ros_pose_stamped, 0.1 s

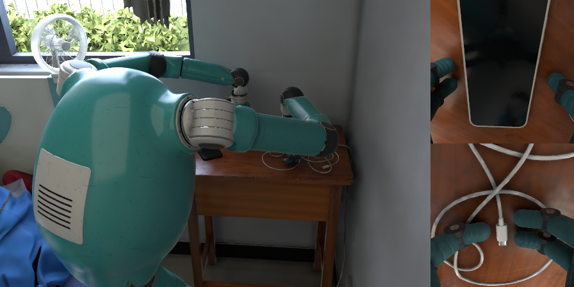R 550 -194 747, 0 0 -100, -75 -66 0, 21, tips 0 -20 129, 12 18 130, -12 18 131. L 581 29 762, 0 0 -100, 89 -45 0, 95, tips 0 57 146, 12 -56 146, -12 -56 146. Base. Camera -654 -791 1585, 69 53 -50, 58 -81 -5
right_pose: {position: {x: 0.5497, y: -0.1944, z: 0.7469}, orientation: {x: 0.911, y: -0.412, z: -0.002, w: 0.000}}
right_gripper: {position: 0.0210}
right_thumb: {thumb_x: 0.0000, thumb_y: -0.0198, thumb_z: 0.1292}
right_index: {index_x: 0.0115, index_y: 0.0183, index_z: 0.1305}
right_middle: {middle_x: -0.0115, middle_y: 0.0184, middle_z: 0.1306}
left_pose: {position: {x: 0.5808, y: 0.0286, z: 0.7618}, orientation: {x: -0.851, y: -0.526, z: -0.001, w: 0.002}}
left_gripper: {position: 0.0955}
left_thumb: {thumb_x: 0.0000, thumb_y: 0.0567, thumb_z: 0.1455}
left_index: {index_x: 0.0115, index_y: -0.0559, index_z: 0.1462}
left_middle: {middle_x: -0.0115, middle_y: -0.0559, middle_z: 0.1462}
base: {forward: 0.0000, left: 0.0000, turn_left: 0.000}

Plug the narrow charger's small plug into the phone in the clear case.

right_pose: {position: {x: 0.5497, y: -0.1945, z: 0.7467}, orientation: {x: 0.911, y: -0.412, z: -0.002, w: 0.000}}
right_thumb: {thumb_x: 0.0000, thumb_y: -0.0199, thumb_z: 0.1292}
right_index: {index_x: 0.0115, index_y: 0.0180, index_z: 0.1307}
right_middle: {middle_x: -0.0115, middle_y: 0.0186, middle_z: 0.1307}
left_pose: {position: {x: 0.5807, y: 0.0285, z: 0.7618}, orientation: {x: -0.851, y: -0.526, z: -0.001, w: 0.001}}
left_gripper: {position: 0.0827}
left_thumb: {thumb_x: 0.0000, thumb_y: 0.0497, thumb_z: 0.1455}
left_index: {index_x: 0.0115, index_y: -0.0499, index_z: 0.1462}
left_middle: {middle_x: -0.0115, middle_y: -0.0499, middle_z: 0.1462}
base: {forward: 0.0001, left: 0.0000, turn_left: 0.000}
